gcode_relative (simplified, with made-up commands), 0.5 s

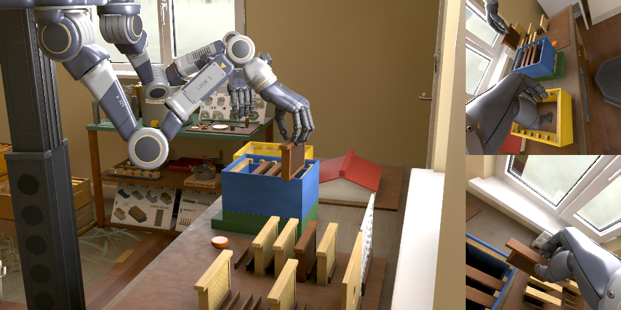R 579 -141 279, 6 7 -100, 96 -29 4, 15, tips 15 31 124, 20 61 126, 4 61 125, -12 60 122, -27 57 110. L 405 312 242, 0 -1 -100, -22 98 -1, 29, tips 15 -25 124, 21 -69 126, 4 -69 126, -12 -69 121, -28 -71 109. Base. Camera 550 -1387 605, -9 95 -28, 100 9 -2

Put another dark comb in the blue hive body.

T1 G91 G1 X4.5 Y79.4 Z-4.1 A0.0 B0.0 C0.0 S0.3
T1 M100 (middle) -0.2 1.0 1.0
T2 G91 G1 X0.0 Y0.3 Z-0.1 A0.0 B0.0 C0.0 S29.1
